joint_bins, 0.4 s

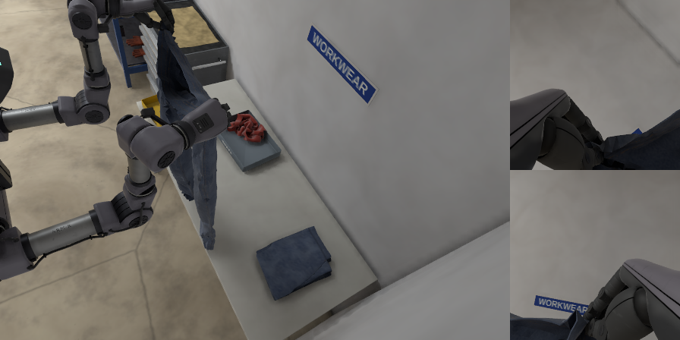R joints 78 -3 98 17 -93 27, 648 -164 1824, 58 52 -63, 78 -12 62, 0, tips 11 39 123, 20 48 125, 5 50 127, -11 47 122, -28 48 109. L joints 85 -8 92 7 -94 -1, 649 164 1855, 68 -19 -71, -68 18 -71, 0, tips 11 -41 123, 21 -49 125, 5 -51 127, -11 -47 122, -28 -48 109. Torso joints 793. Base. Camera 364 -679 2415, 39 43 -81, 86 -49 16

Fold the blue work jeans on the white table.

128 128 128 128 128 128 0 128 128 128 128 128 128 128 128 128 128 128 128 128 128 128 128 128 128 128 128 128 0 128 128 128 128 128 128 128 128 128 128 128 128 128 128 128 128 76 128 128
